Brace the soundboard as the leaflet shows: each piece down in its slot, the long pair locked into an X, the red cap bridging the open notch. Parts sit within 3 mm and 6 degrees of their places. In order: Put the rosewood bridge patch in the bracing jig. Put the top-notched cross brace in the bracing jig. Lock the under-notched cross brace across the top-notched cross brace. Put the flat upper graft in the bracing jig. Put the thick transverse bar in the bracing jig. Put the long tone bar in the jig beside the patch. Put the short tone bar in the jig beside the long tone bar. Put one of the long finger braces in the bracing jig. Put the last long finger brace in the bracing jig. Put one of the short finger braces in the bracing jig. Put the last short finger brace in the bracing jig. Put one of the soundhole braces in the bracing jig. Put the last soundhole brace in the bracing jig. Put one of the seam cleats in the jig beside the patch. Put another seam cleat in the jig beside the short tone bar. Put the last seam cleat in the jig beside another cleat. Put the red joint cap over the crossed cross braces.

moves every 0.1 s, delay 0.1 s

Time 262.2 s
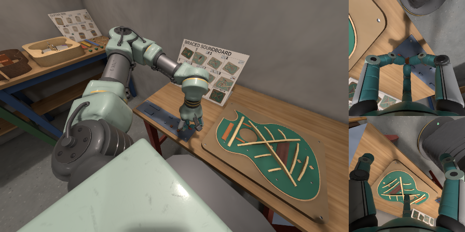C550 R611579237500600500409500541142t500418647i571541647m429541647e629532169 L519614332501600500425501434011t500514632i512494632m489494633e460540366 E545550

B516452498
B518445498
B519442499
B519442499
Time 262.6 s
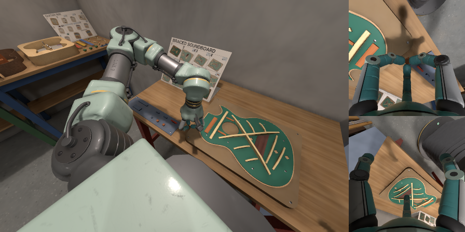C550 R611581237499600500409499541142t500418647i571541647m429541647e624532171 L519614332500600500425500434011t500514632i512494632m489494633e457540368 E545550

L496499501500500500500 B518446498
B515452498
B512462499
B509474500
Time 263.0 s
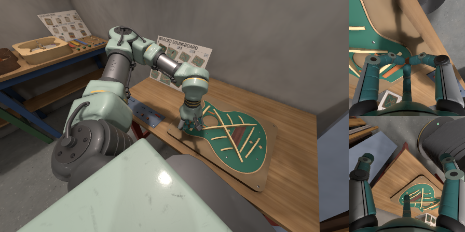C550 R610580237499600501409499541142t500418647i571541647m429541647e624532171 L518614333500600500425500434011t500514632i512494632m489494633e456540368 E545550

B505487500
L495500502
hold
Lt500498498i497502498m504501498
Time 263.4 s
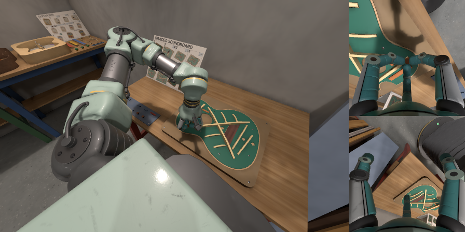C550 R609580237500600500409499541142t500418647i571541647m429541647e627532171 L518614333500600500425500434011t500514632i512494632m489494633e457540367 E545550

hold
hold
hold
hold
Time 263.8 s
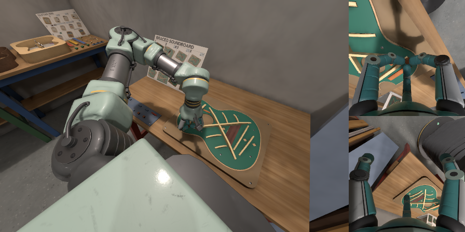C550 R610580237499600500409499541142t500418647i571541647m429541647e627532170 L519614333500600500425500434011t500514632i512494632m489494633e459540367 E545550

hold
L506499500500489500500
L517499500500476500500
L529500500500462500500
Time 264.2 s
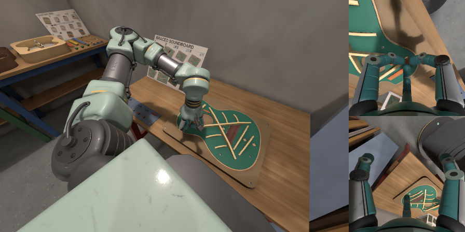C550 R610580237500600500409499541142t500418647i571541647m429541647e628532170 L520614333500600500429500430011t500514632i512494632m489494633e460540366 E545550

L537500500500453500500
L541498500500447499500
L542496500500445499500
L541496500500444499500
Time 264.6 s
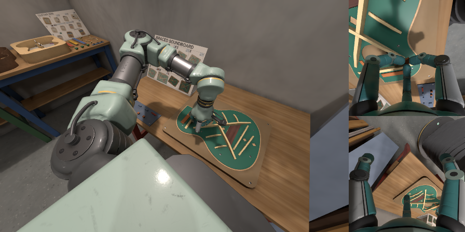C550 R610580237499600500409499541142t500418647i571541647m429541647e627532170 L532614333500600500475500403011t500514632i512494632m489494633e470543367 E545550

L540497501500444500500
L541498501501444500500
L542499501501444500500
L542500501501444499500
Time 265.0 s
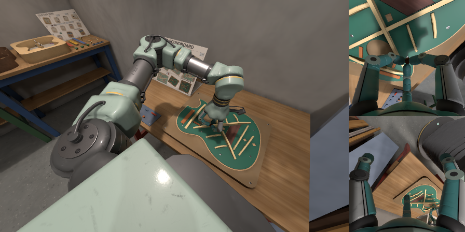C550 R610580237500600500409499541142t500418647i571541647m429541647e628532170 L546613333499600500539500408011t500514632i512494632m489494633e483546366 E545550

L542500501500444499500
L540501501500444499500
L538502501500444500500
L535510501501443500500
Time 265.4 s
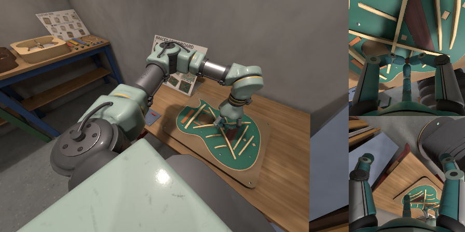C550 R610580237500600500409499541142t500418647i571541647m429541647e627532170 L561614334499600500587500450011t500514632i512494632m489494633e495550363 E545550

L531517500501446500500
L522522499501457499500
L512522499500472499500
L505519499500485499500
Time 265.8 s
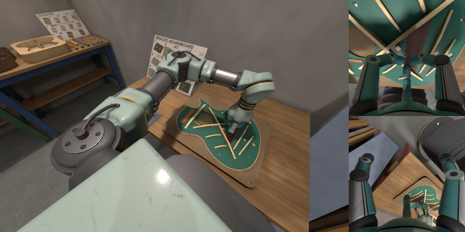C550 R610580237499600500409499541142t500418647i571541647m429541647e627532170 L571620334499600500600501505011t500514632i512494632m489494633e504556360 E545550

L501515500
L499511500
L498508500
hold
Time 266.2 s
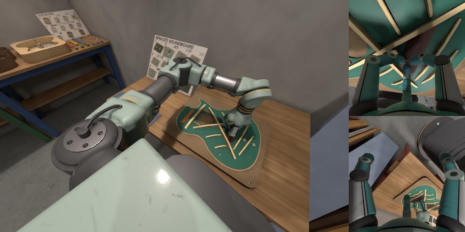C550 R610580237500600500409499541142t500418647i571541647m429541647e627532170 L572625334499600500599501514011t500514632i512494632m489494633e506561359 E545550

R499499500
hold
L499499501
hold
hold
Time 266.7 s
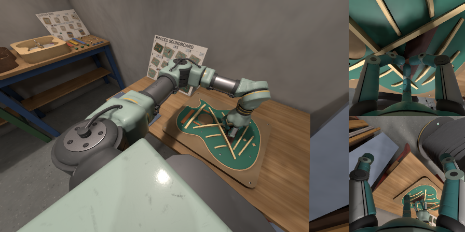C550 R610580237499600501409499541142t500418647i571541647m429541647e627532170 L572626334500600500599500514011t500514632i512494632m489494633e506562359 E545550

L500500500
L501502500
L500503500i497503498m503502498
L499503500
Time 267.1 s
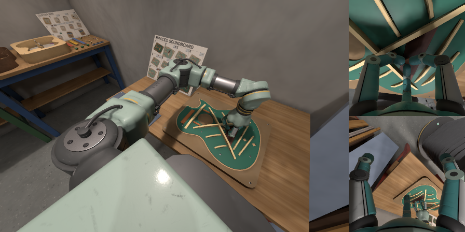C550 R610580237499600500409499541142t500418647i571541647m429541647e627532170 L572627334499600500599500514011t500514632i512494632m489494633e506562359 E545550

L499503500
L499502500
L499501500
L499500500
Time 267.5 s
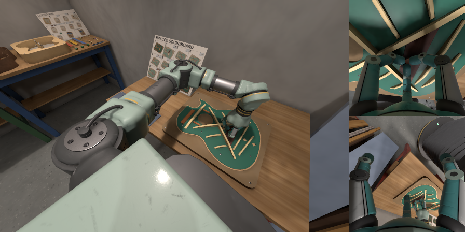C550 R610580237499600500409499541142t500418647i571541647m429541647e627532170 L572628334500600500599500514011t500514632i512494632m489494633e506563358 E545550

hold
hold
Lt500499500i499502499m502501499
Lt500499500i499500500m500500501
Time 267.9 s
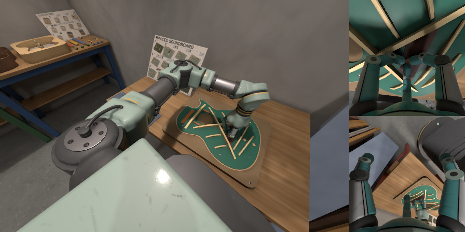C550 R610580237499600501409499541142t500418647i571541647m429541647e627532170 L573628334500600500599500514011t500514632i512494632m489494633e506563358 E545550

Lt500502500i501499500m499499500
Lt500503500i503498500m497498500
hold
Li503498500m496498500
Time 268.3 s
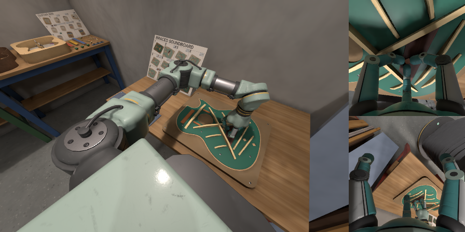C550 R610580237499600500409499541142t500418647i571541647m429541647e627532170 L573628334499600500599500514014t500516632i513493632m488493633e506563358 E545550

hold
Li503499501
Li503499501
Li503499501
L499498500i503499501
L499496500
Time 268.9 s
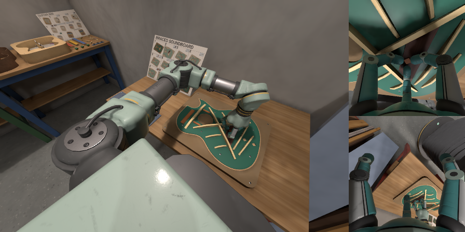C550 R610580237499600501409499541142t500418647i571541647m429541647e627532170 L573628334499600500599501514018t500517632i514492632m484491633e506563359 E545550

L499493500i503499501
L498489500i503499501
L494481501500499500500i501500501
L488469502500496500500i499500500
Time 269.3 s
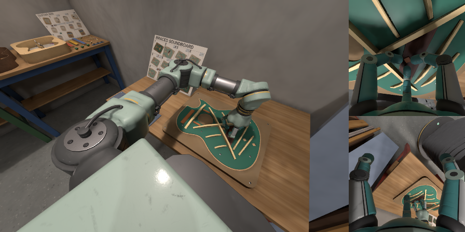C550 R610580237499600500409499541142t500418647i571541647m429541647e627532170 L573627334499600500599501514020t500517632i517491633m484491633e506562358 E545550

L471465506500487500500
L448469512500473500500
L427479518500462500500e432502522
L416487522500455500500e420507520
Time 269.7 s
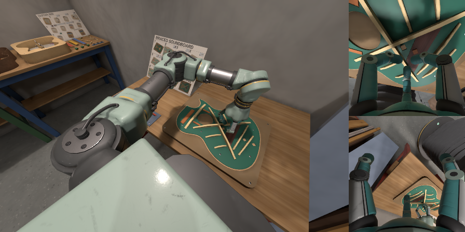C550 R610580237499600501409499541142t500418647i571541647m429541647e627532170 L565617336499600500596500527020t500517632i516491633m484491633e498557362 E545550

L412494523500453500500e415509514
L413498521499452501500e414509507
L414500521499452501500
L414501523500452501500
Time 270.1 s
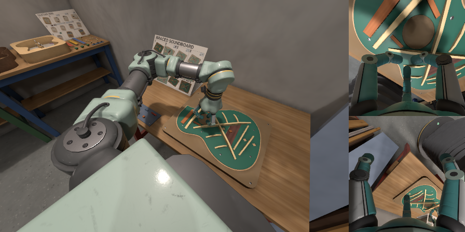C550 R610580237499600500409499541142t500418647i571541647m429541647e628532169 L537614344500600500570500572020t500517632i516491633m484491633e471559367 E545550

L414501524500452501500
L413500522500452501500
L412500521500452501500
L413500522500452500500
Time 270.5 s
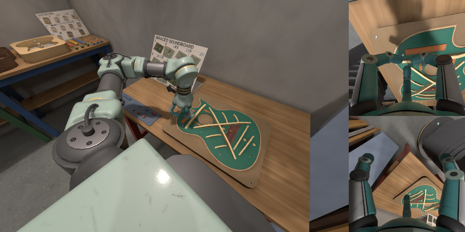C550 R610580237499600501409499541142t500418647i571541647m429541647e628532169 L509614352500600499521501598020t500517632i516491633m484491633e439560363 E545550

L413499523500452500500
L413498523500452500500
L413497522500452501500
L414497520500452501500
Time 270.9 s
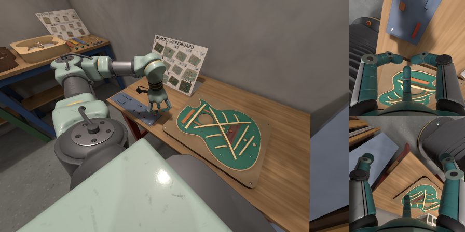C550 R610580237500600500409499541142t500418647i571541647m429541647e628532170 L480615360501600499465501594020t500517632i516491633m484491633e410555347 E545550

L424505518500459501500e458483452
L443517515500470501500
L465524511500482500500
L484521507
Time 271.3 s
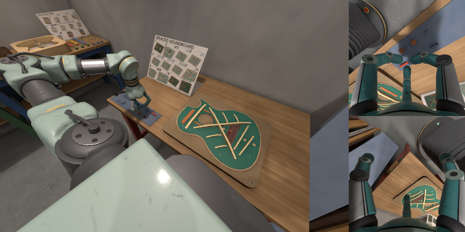C550 R611580237500600500409499541142t500418647i571541647m429541647e628532170 L454617366500600499425501566020t500517632i516491633m484491633e394548331 E545550

L495514503
L499507500
L500503499
hold
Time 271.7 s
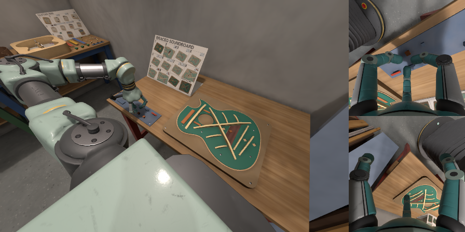C550 R611580237500600500409499541142t500418647i571541647m429541647e628532170 L450623368501600499420501560020t500517632i516491633m484491633e393549329 E545550

hold
hold
hold
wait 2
L501498498
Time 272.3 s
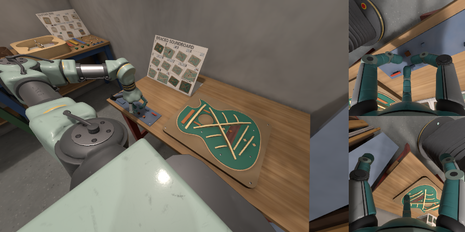C550 R610580237500600500409499541142t500418647i571541647m429541647e628532170 L450623368500600499421501561020t500517632i516491633m484491633e393549329 E545550

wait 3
L500499499
hold
hold
Lt500504501i503498500m497498500
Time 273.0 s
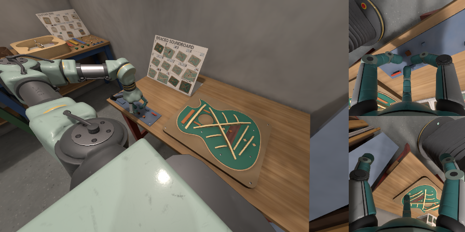C550 R610580237500600500409499541142t500418647i571541647m429541647e628532170 L450623368500600499421501561020t500517632i516491633m484491633e393549330 E545550

hold
Lt500503500
hold
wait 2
L500506499501499500500
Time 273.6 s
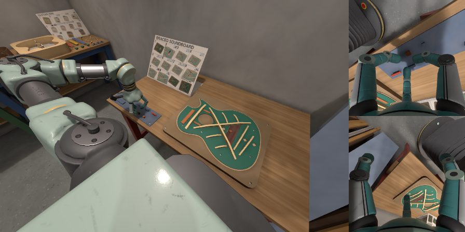C550 R610580237500600500409499541142t500418647i571541647m429541647e628532170 L450623368500600499421501561027t500521633i519489633m481490633e393549330 E545550

L499514499
L499518499500498500500
L498517500
L498512501
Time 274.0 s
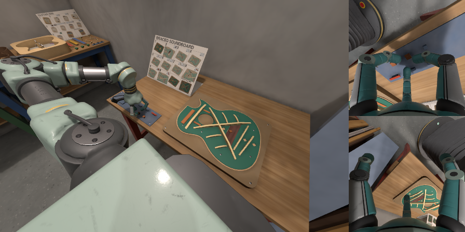C550 R610580237500600500409499541142t500418647i571541647m429541647e628532170 L450628368500600499420501560027t500521633i519489633m481490633e394549330 E545550

L498507500
L499503500
L500502499
L500501499
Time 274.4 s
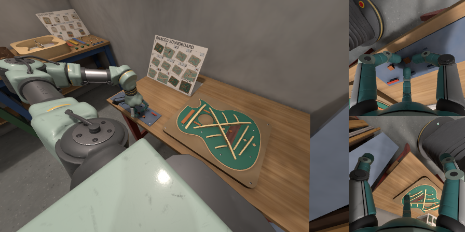C550 R610580237500600500409499541142t500418647i571541647m429541647e628532170 L450631369500600499419501559027t500521633i519489633m481490633e394549331 E545550

hold
L499499500
hold
hold
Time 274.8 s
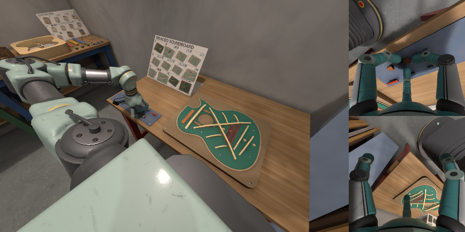C550 R610580237500600500409499541142t500418647i571541647m429541647e628532170 L450631369500600499419501559027t500521633i519489633m481490633e394550331 E545550

hold
Lt500495500i496502500m504502500
Lt500494500i495503500m505502500
Lm505502500
Lt500496500i495503500m505503500
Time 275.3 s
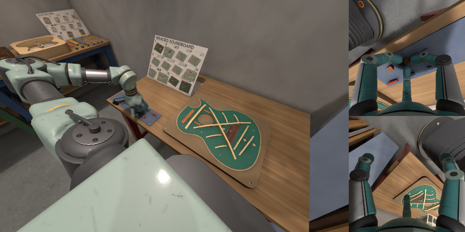C550 R610580237500600500409499541142t500418647i571541647m429541647e628532170 L450631369500600499419501559019t500516633i515491633m485491633e394550331 E545550

Lt500496500i495503500m505503500
Li495503500m505503500
Lt500496500i497502500m502502500
Lt500498500i499500499m501500499
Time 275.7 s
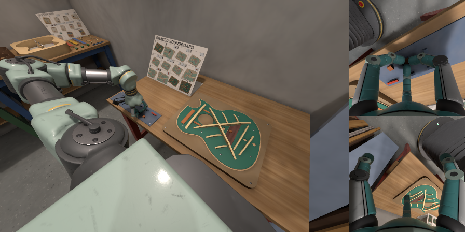C550 R610580237500600500409499541142t500418647i571541647m429541647e628532170 L450631369500600499419501559011t500512633i512493634m488494634e394550331 E545550

Lt500499498i495502496m505502496
Lt500498498i494503496m506503496
hold
L500498498
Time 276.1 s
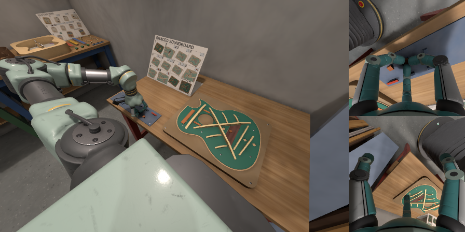C550 R610580237500600500409499541142t500418647i571541647m429541647e628532170 L450631369500600499419501559010t500512632i512493634m488493634e394550331 E545550

L500495498
L500491499
L500487499
L500483499
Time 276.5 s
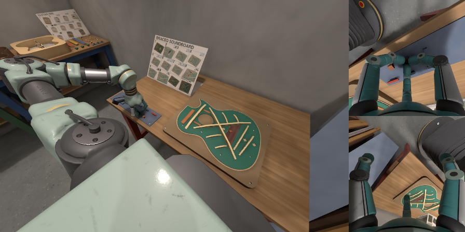C550 R610580237500600500409499541142t500418647i571541647m429541647e628532170 L450630369500600499419501559010t500512633i512494634m488494634e394549331 E545550

L500482498
L499483499
L499486499
hold
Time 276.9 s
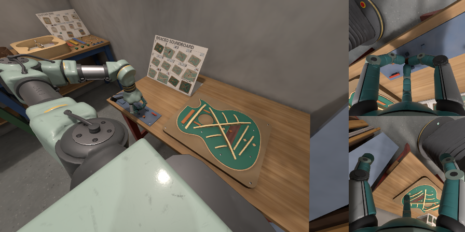C550 R610580237500600500409499541142t500418647i571541647m429541647e628532170 L450625369500600499419501559010t500512633i512494634m488494634e393548330 E545550

L500495499
hold
hold
hold
L507483497
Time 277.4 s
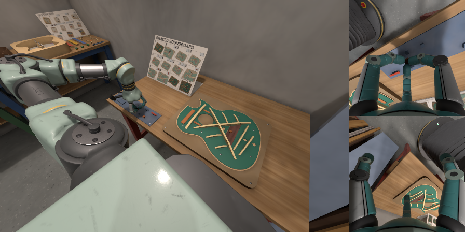C550 R610580237500600500409499541142t500418647i571541647m429541647e628532170 L450623369500600499419501559010t500512633i512494634m488494634e393548329 E545550

L518469495500502500500
L541468488501506500500
L562478482500509501500
L577488479500512501500
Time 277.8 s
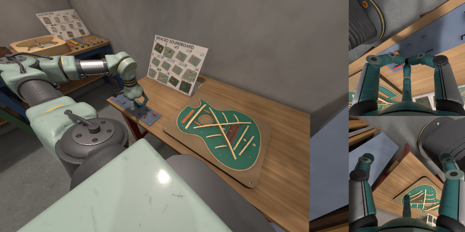C550 R611580237500600500409500541142t500418647i571541647m429541647e628532170 L455616368501600500421501561010t500512633i512494634m488494634e395548332 E545550

L584492480500513500500
L585496480500513500500
L585499479500513499500e578522552
L585502479500513499500e585519546
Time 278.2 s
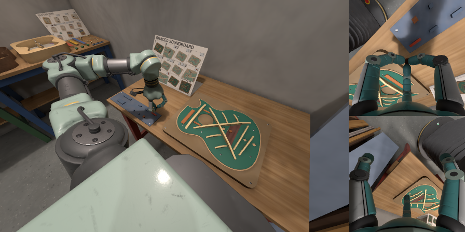C550 R610580237500600500409499541142t500418647i571541647m429541647e628532170 L482613361500600500430500572010t500512633i512494634m488494634e413556349 E545550

L586503480500513499500
L586502480500513500500
L587500479500513500500
L585498479500513500500
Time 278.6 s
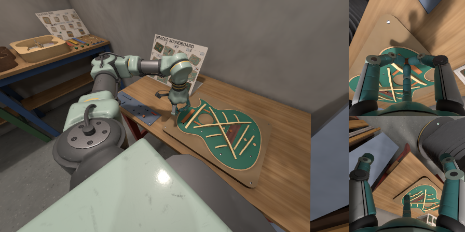C550 R610579237500600500409500541142t500418647i571541647m429541647e628532170 L511613355500600499442500581010t500512633i512494634m488494634e441561364 E545550

L584496480501513499500
L585496480501513499500
L586496480500513499500
L587498479500513499500
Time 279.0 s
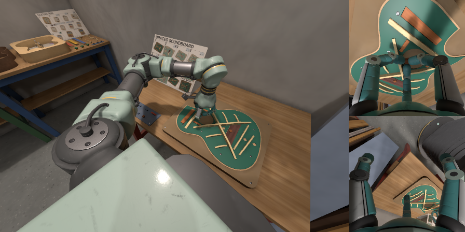C550 R610579237500600500409499541142t500418647i571541647m429541647e627532170 L539613349499600500455500589010t500512633i512494634m488494634e472562367 E545550

L587499479500513499500
L586499479501514499500
L585499480501514499500
L582502480501513499500
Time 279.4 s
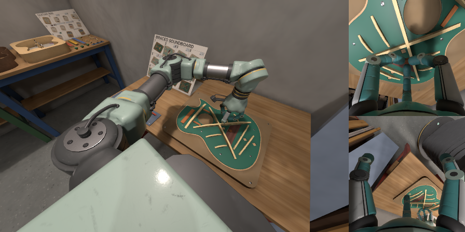C550 R610579237500600500409499541142t500418647i571541647m429541647e627532170 L569613342499600499469500595010t500512633i512494634m488494634e501560361 E545550

L578507481500512499500
L560518485500510499500
L540528490
L519529495501504498500
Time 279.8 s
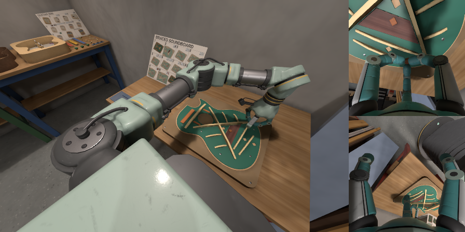C550 R610580237500600500409499541142t500418647i571541647m429541647e627532170 L595615336498600499483500599010t500512633i512494634m488494634e526558346 E545550

L507522499
L501513500
L500507500500500499500
L499503499
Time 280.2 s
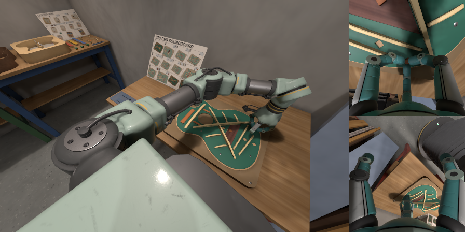C550 R610579237500600500409499541142t500418647i571541647m429541647e627531170 L601624334500600500486500599010t500512633i512494634m488494634e530563342 E545550

hold
hold
hold
hold
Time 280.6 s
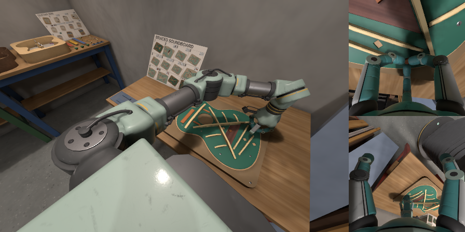C550 R610580237499600501409499541142t500418647i571541647m429541647e627532170 L601625334500600500486500599010t500512633i512494634m488494634e530564342 E545550

L498499500
hold
L497499501
hold
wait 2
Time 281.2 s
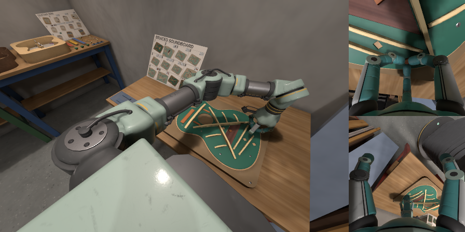C550 R610580237499600500409499541142t500418647i571541647m429541647e627532170 L600625335500600500486500599010t500512633i512494634m488494634e530564342 E545550

hold
L498502499
L498504499
L498505499
L499503500
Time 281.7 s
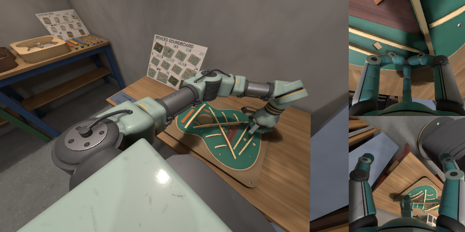C550 R610580237499600500409499541142t500418647i571541647m429541647e627532170 L600626335500600500486500599010t500512633i512494634m488494634e530565342 E545550

L499502500
L498502500
hold
L498501500
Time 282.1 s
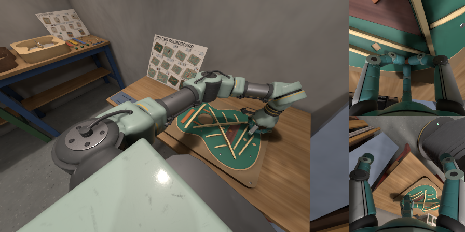C550 R610580237499600500409499541142t500418647i571541647m429541647e627532170 L600627335500600500486500599010t500512633i512494634m488494634e530566342 E545550

hold
hold
Lt500498499i496501498m505502497
Lt500499499i499500499m502501499
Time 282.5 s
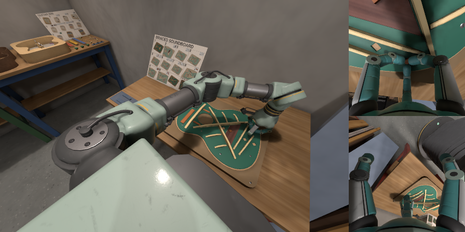C550 R610579237499600501409499541142t500418647i571541647m429541647e627532170 L601627335500600500486500599010t500512633i512494634m488494634e530566342 E545550

Lt500501500i501500500m499500500
Lt500502500i502499500m498499500
Lt500504500i503498500m496498500
Lt500505500i504497500m496497500
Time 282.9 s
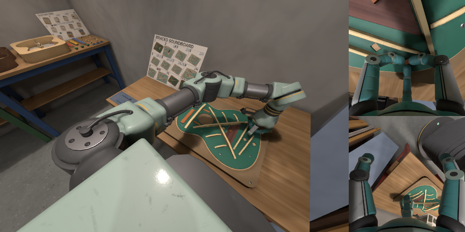C550 R610580237499600500409499541142t500418647i571541647m429541647e627532170 L600628335500600500486500599013t500514633i513493633m487493633e530566342 E545550

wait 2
Li500500499
Lm501500499
hold
L499497500t500499500
L498494500
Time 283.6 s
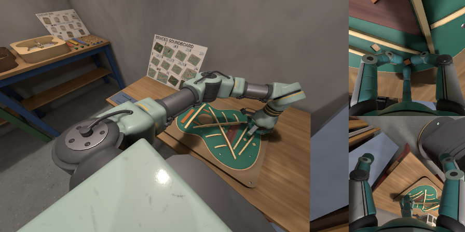C550 R610579237499600501409499541142t500418647i571541647m429541647e627532170 L600628335500600500486500599021t500518633i516491632m484491633e530566342 E545550

L498490500
L498485500
L494475501500499500500
L486465502500498500500
